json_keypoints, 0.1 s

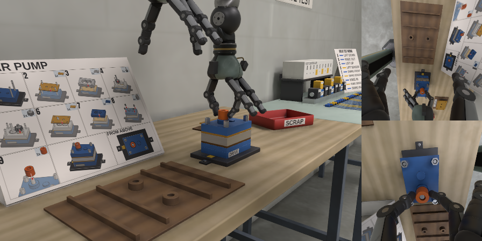R 448 21 126, 0 0 -100, -100 1 0, 25, tips 0 -21 145, 23 102 129, 0 22 147, -23 102 129. L 426 254 292, 0 0 -100, 100 0 0, 126, tips 0 76 145, 23 -103 129, 0 -74 147, -23 -103 129. Base. Camera -32 737 287, 65 -73 -21, -75 -66 -1
{"right": {"points": [447.8, 21.0, 246.2, 470.4, 21.1, 126.1, 425.1, 21.4, 126.2], "thumb": [0.0, -21.4, 144.9], "index": [23.0, 102.5, 129.2], "middle": [0.0, 21.6, 146.8], "ring": [-23.0, 102.5, 129.2]}, "left": {"points": [425.9, 254.3, 412.0, 499.1, 253.9, 292.1, 353.0, 254.5, 291.9], "thumb": [0.0, 75.5, 145.0], "index": [23.0, -102.6, 128.8], "middle": [0.0, -74.1, 146.5], "ring": [-23.0, -102.7, 129.1]}, "base": [0.0, 0.0, 0.000]}

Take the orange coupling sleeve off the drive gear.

{"right": {"points": [447.6, 21.1, 246.3, 461.1, 21.2, 126.3, 433.8, 21.4, 126.3], "thumb": [0.0, -17.7, 142.8], "index": [23.0, 96.5, 134.2], "middle": [0.0, 8.6, 142.8], "ring": [-23.0, 96.5, 134.2]}, "left": {"points": [425.8, 254.3, 412.1, 499.0, 253.9, 292.2, 352.9, 254.4, 292.0], "thumb": [0.0, 75.7, 144.9], "index": [23.0, -102.7, 128.7], "ring": [-23.0, -102.2, 129.2]}}
